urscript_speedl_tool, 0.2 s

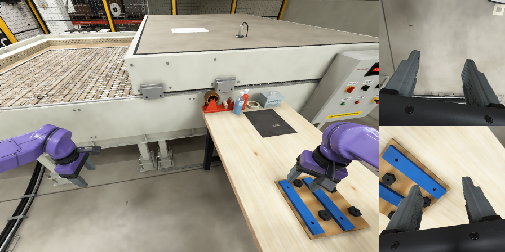R 372 454 226, 0 100 1, -89 -1 45, 56. L -402 518 284, 0 100 0, 6 0 -100, 60. Base. Camera 670, 0 67 74, 100 0 0

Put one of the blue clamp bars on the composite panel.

speedl(in_tool([0.000, 0.000, 0.000, 0.00, 0.00, 0.00]), a=5) # right
rq_move(103) # right
speedl(in_tool([0.002, -0.001, 0.000, 0.00, 0.00, 0.00]), a=5) # left
rq_move(93) # left
set_base([0.052, -0.001, -0.31])
